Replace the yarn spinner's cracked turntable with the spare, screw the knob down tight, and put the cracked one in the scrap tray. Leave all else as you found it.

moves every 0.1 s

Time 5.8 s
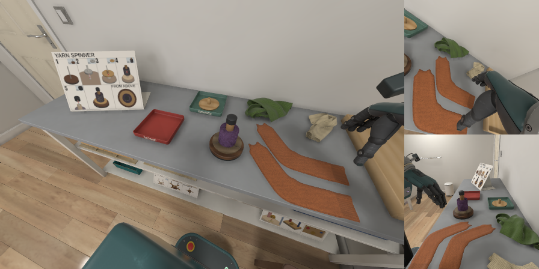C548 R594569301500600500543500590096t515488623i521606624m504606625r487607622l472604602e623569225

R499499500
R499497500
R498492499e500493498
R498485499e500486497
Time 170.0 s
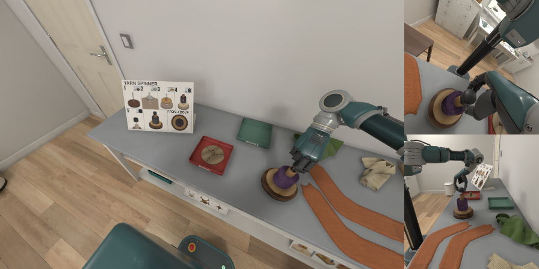C548 R591614311500600500439500421029t515523624i524569625m507567625r490543556l478542550e614558254

hold
hold
hold
R497502501498500498500
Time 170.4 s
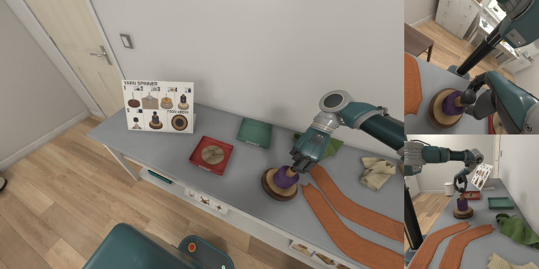C548 R591615311500600500439500421029t515523624i524569625m507567625r490543556l478542550e614558254

R495505503497500496500
R495507503
R497507500
R499506499
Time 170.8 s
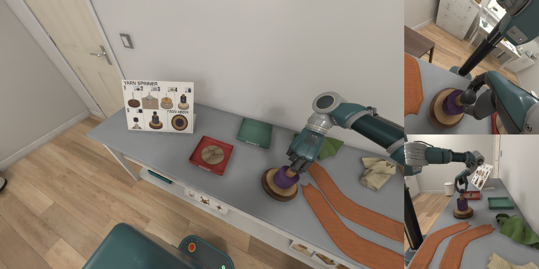C548 R590617312503600497439500421029t515523624i524569625m507567625r490543556l478542550e613559256

R499505499
R499503500
Rt502512497
Rm499495499
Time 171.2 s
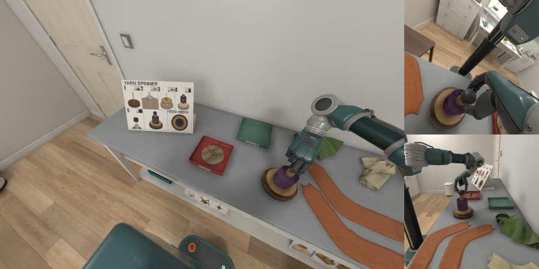C548 R590619312503600497439500421029t515524624i524570625m506568625r490543556l478542550e613560257

Rt502511498
hold
hold
R499500500500523500500t502513497i499492498m500494498
R500501501500547500500t501511498m500495499
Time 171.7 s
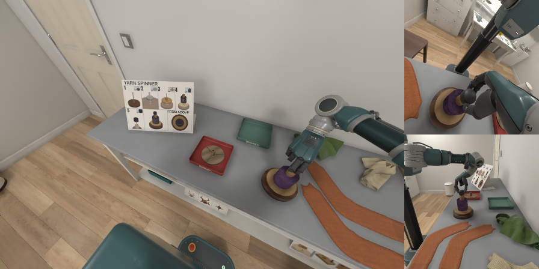C548 R590619312503600497424500435029t516524624i524570625m506567625r490543556l478542550e614560255

R501500500500559500500t500513497e519501460
R501500500500560500500t501514496i499491498m500494498
R500500500500560500500t502516496i498490498m500493498
R500500499501560500500e515498446
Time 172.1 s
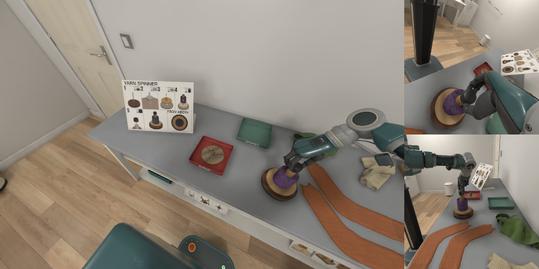C548 R590619312499600495401500514028t515524624i524569625m506567625r490543556l478542550e621561238

R501500499501560500500
R501500498501559500500
R500501498501553500500
R500501498501547500500
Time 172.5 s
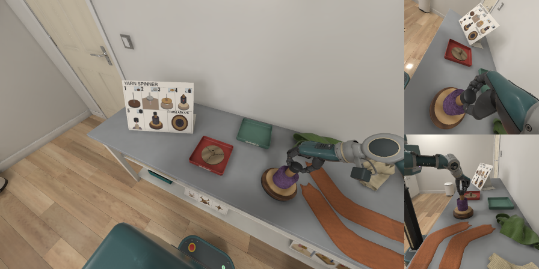C548 R591620312497600497440500580028t515524624i524569625m506567625r490543556l478542550e624559218

R499501498500542500500
R499501498500539500500e499490486
R498501499500537499500
R498500498500537499500
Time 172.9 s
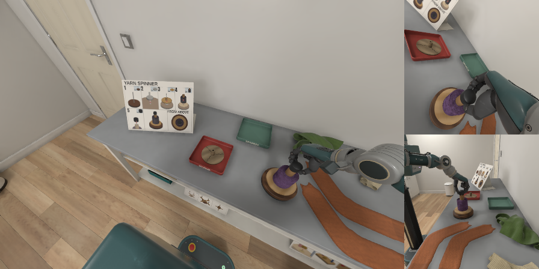C548 R591619312496600500490500600028t515524624i524569625m506566625r490543556l478542550e624556212

R498500498500540500500
R498501499500544500500
R498501499499548500500
R498501499499554500500
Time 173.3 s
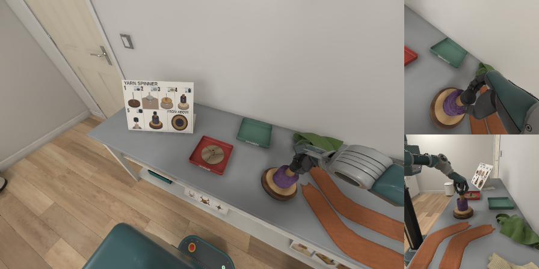C548 R591619311495600502551500586028t515524624i523569625m506566625r490543556l478542550e624556217

R497501499499558499500
R497501499499560499500
R497501499499554499500e487502555
R497500499499539499500
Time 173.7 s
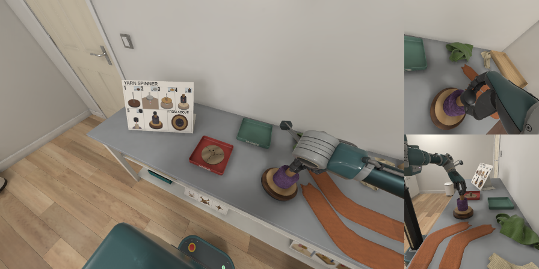C548 R591619311499600505597500526028t514524624i523569625m506566625r490543556l478542550e621558238

R498500499499522499500
R498500499499510500500
hold
hold
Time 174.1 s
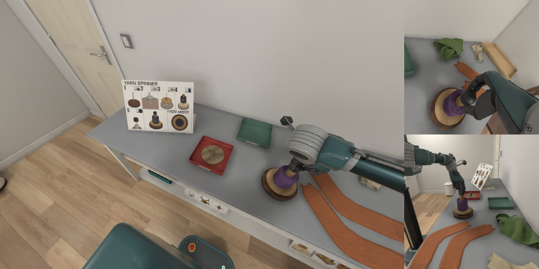C548 R591619311499600505599500512028t514524624i523569625m506566625r490543556l478542550e619558243

R499500500t502514497i499492498m500495498
R499500500499499500500t501506499i500497499m500498499
Rt500499500i500501500m500501500
R498500500500499500500t500499500i500501500m500501500
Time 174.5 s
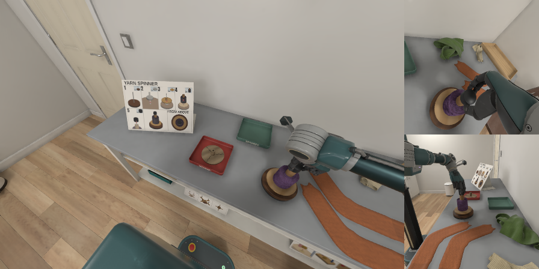C548 R591619311499600504599500513031t514522624i524570625m506567625r490543556l478542550e619558244

R498500500500497499500t500498500i500502500m500502500
R498500500500492499500t500498500i500502500m500502500
R499500501500474500500t500496500i500504500m500505500
R500500500500454501500t501495500i500505500m500508500r500499502l500499503e512497454
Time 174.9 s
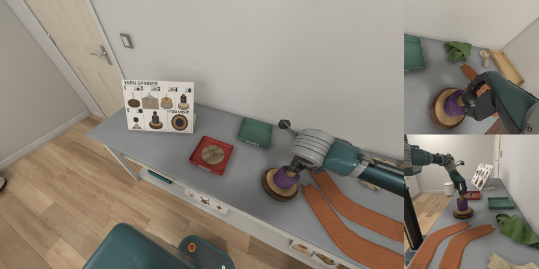C548 R591619311498600503593500537038t514520624i524573625m506572625r490543556l478542550e620558239

R501499499500443500500t501497500m501508500r500498506l501497504
R500498500501441500500m501504500r500498504l501498506e509499441
R499498501501444500500r500498506l500499503
R498499501501446500500m500499500r500499505l500500502e501489462
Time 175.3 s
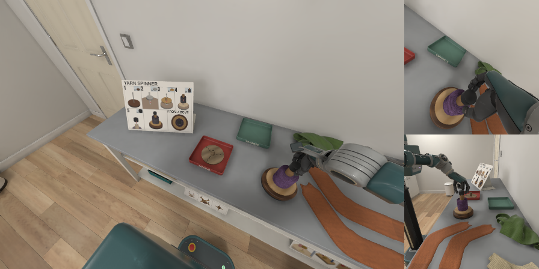C548 R591619311497600501538501593044t515517624i524576625m507577625r490540562l478539556e624557219

R498500501501451501500l500500502
R499498501501457501500l501499502e499488487
R499500501501461501500r500500501l501500502
R499498501501463500500r500500501l501500502
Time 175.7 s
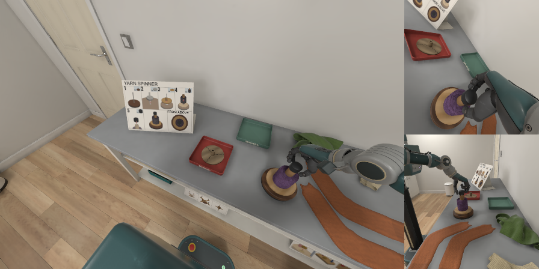C548 R591620312496600499478501598044t515517624i524576625m506577625r490540566l479539558e624553213

R499499501501463501500
R498499501501462501500l500500501
R498500500500459500500
R497499500500454500500e498505531
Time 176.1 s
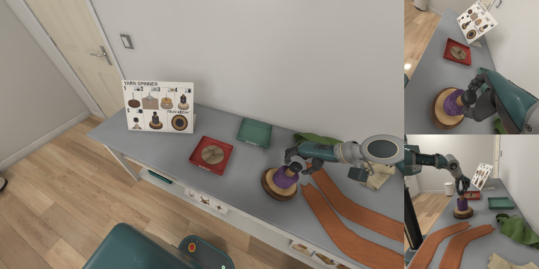C548 R591620312497600497436500577044t515517624i524576625m506577625r490540566l479539559e624555218

R497499500500449500500
R497498500501445500500
R497499499500442500500e490506550
R498500499500441500500
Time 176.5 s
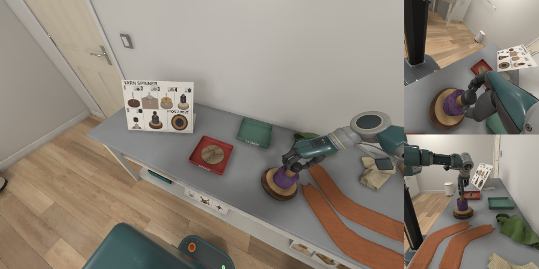C548 R590620312499600496400499502044t515517624i524576625m506577625r490540566l479539559e621558235

R498500499499440500500
R499501499499440499500e479498549
R499499499500446499500
R499498499500461499500
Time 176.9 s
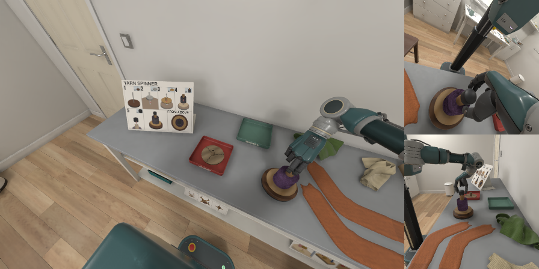C548 R590619311501600498428499431044t515517624i524576625m506577625r490540566l479539559e615557253

R499499498499476498500
R500500499499489498500
hold
hold
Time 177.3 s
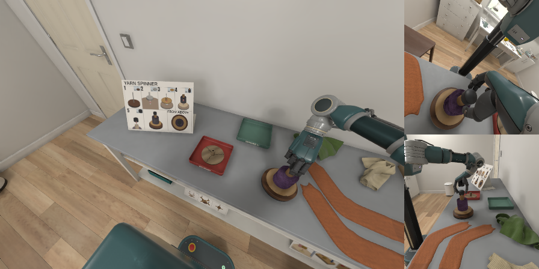C548 R590619311503600497439499421044t515517624i524576625m506577625r490540566l479539559e612557257

hold
R499499498t500504500i500496500m500496500
Rt500505500i500495500m500495500
R499499498501501500500m500495500
R499500499t500504500i500495500m500495500
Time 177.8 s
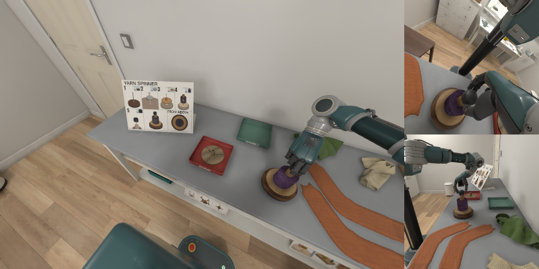C548 R590619311503600497438500421036t515521624i524572625m506572625r490540566l479539559e613557257

R499500499500501500500t500501500i500496500m500495500
Rt500499500i500496500m500495500
R499499500500503500500t501500500i500501500m500499500
R499499500500508500500t501508499i500498500m500498499r500500499e501499499
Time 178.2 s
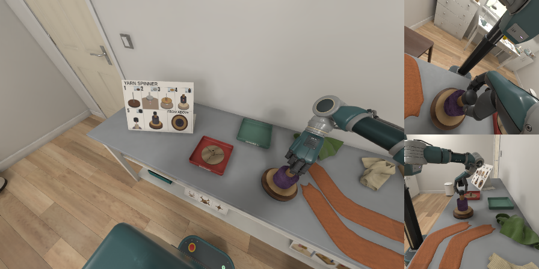C548 R591619311503600497436500423033t515521624i524569625m507570626r490540566l479539559e613557256

R499500500500526500500t501515497i499494498m500494497r500500497l501500498
R499500499500545499500t501513498i499494499
R499500499500556500500i499493499m499493498r500500497l501500497e518501459
R499499499501559500500t501512497m499493498r500500497l501500497
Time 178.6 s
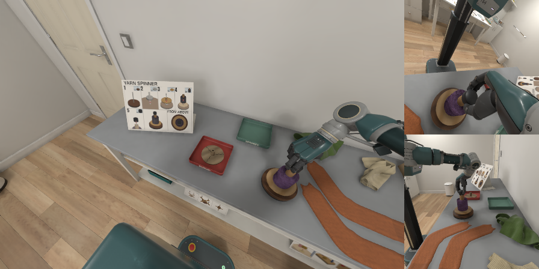C548 R590619311502600496406500466030t514524624i524568625m507569625r490540563l479539557e618558246

R499499500501559500500t502514497i499493498m499492498r500500497e516497450
R499500500501559500500t502516496i499492497m500491497r500500497l500500498
R500500500500558500500t502517496r500500497l500500498
R500500499501556500500i499492498l500500498e506494453
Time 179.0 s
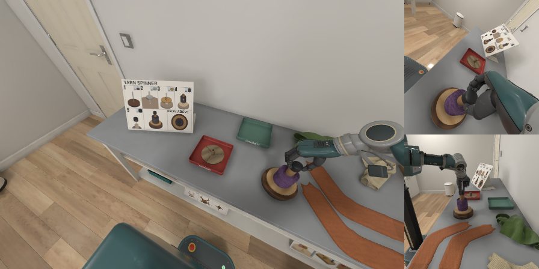C548 R590619311498600496416501555029t515524624i524568625m506569625r490540559l479539554e623556226

R500500499501551500500r500501497l500501498
R499500499501545500500
R499500499500540500500
R499500499500537500500
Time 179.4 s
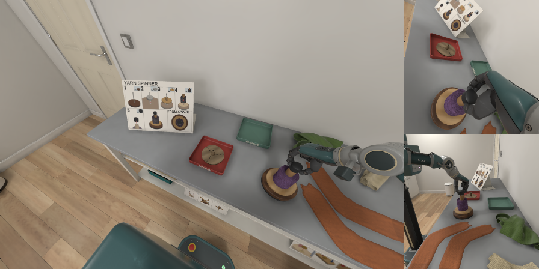C548 R591619311496600498464500593029t515524624i524568625m506569625r490541557l479540552e624553214

R499500499500537500500i498491498r499501499l500501499
R499500499500537499500
R499500499500539499500
R499500499500542500500r500502499l500501499
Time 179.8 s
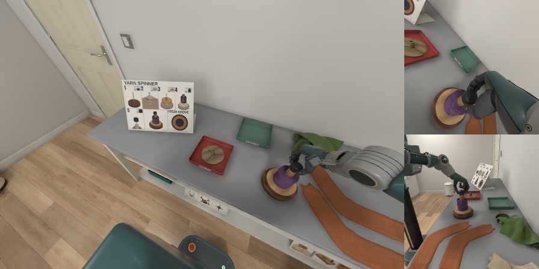C548 R590619311496600501516500599029t515525624i524568625m506569625r490541556l478541551e624553213

R499500499500545500500
R499500500500550500500e497496538
R499500500500555500500
R499500500500558499500
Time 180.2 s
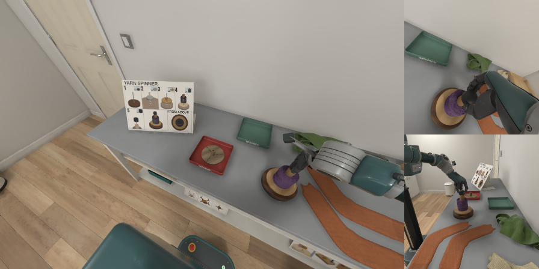C548 R590619311497600504577500563029t515524624i524568625m506569625r490543556l478542551e623552227

R499500500499557499500e487499557
R499499499499543499500
R499499499499527500500
R499499499500513500500
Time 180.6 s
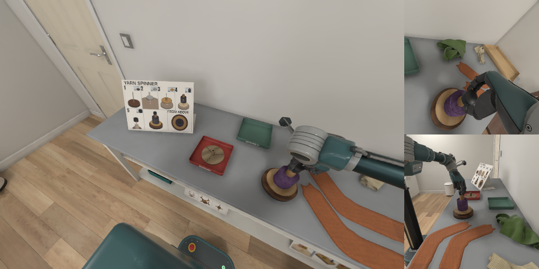C548 R591619311499600505599500515029t515524624i524567625m506568625r490543556l478542551e619552243

Rt502515496i499493498m500493498
Rt501513497i499494499m500494499
Rt501512498i499495499
Rt501514497i499494498
R499500499t501512497i499494498
Rt501509498i499496499m500496499
Rt500503499i500499500m500499499
Rt500499500i500501500m500501500
R499499499500499500500t500499500i500501500m500501500
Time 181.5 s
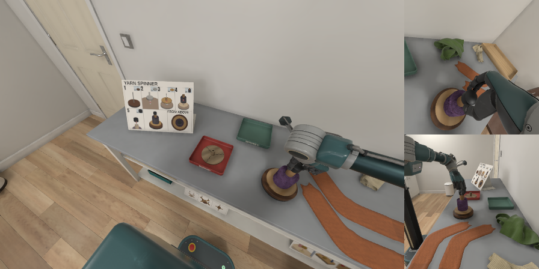C548 R591619311500600504599500513032t515522624i524569625m507569625r490543556l478542551e618552245

Rt500498500i500502500m500502500
R499499499500497500500t500498500i500503500m500503500
R499500499500492500500t499495500i500506500m500506500r500499501l500499501
R499500500500473500500i500506500m500506500r500499502l501497503e508496475
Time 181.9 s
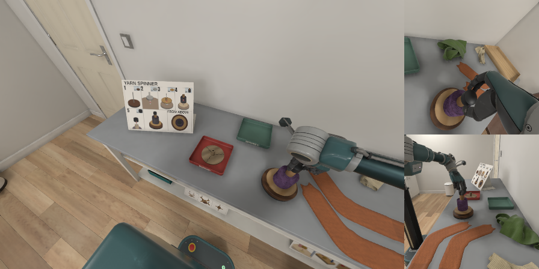C548 R591619311499600504598500519038t515519624i524572625m507573625r490543556l478541551e619552243

R499500500500454500500t500498500r500498506l500499504
R499499499500444500500r500499504l501499503
R499499498500442500500r500497504l501500506e511504440
R498499499501446500500r500498503
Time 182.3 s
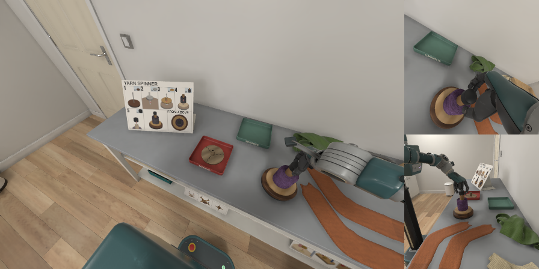C548 R591620311497600501554501584044t515517624i524576625m507577625r490540562l479539557e623553224

R498499500501451500500r500499503e502498462
R499499501501455501500r500500502
R499498501501459501500r500500502l500500501
R499499500501462501500r500500502
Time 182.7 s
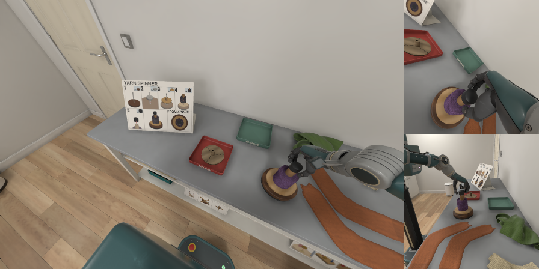C548 R590619311496600499496501600044t515517624i524576625m507577625r490539565l479539559e624552213

R499499500501464500500r500501501
R499499501501464500500r500501501
R498499501501463500500
R499499501500460500500e501513515
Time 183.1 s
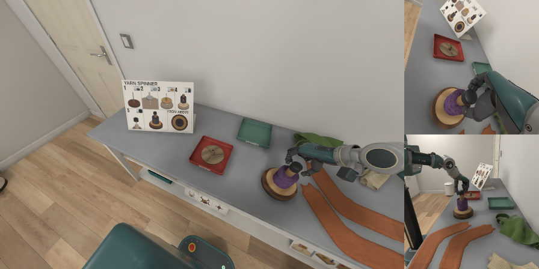C548 R591619311497600498447500585044t515517624i524576625m507577625r490540566l479539560e624553215

R499500500500454500500
R498500500500447501500
R497499500500443501500
R497499500500442500500e491506550
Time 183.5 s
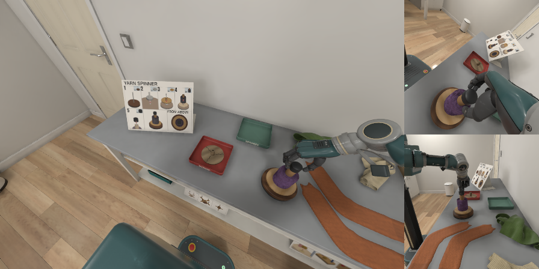C548 R590619311498600496404499527044t515517624i524576625m507577625r490540566l479539560e623558228

R498499499500441500500
R498500499500441500500
R498500499500441499500
R498499499500441498500
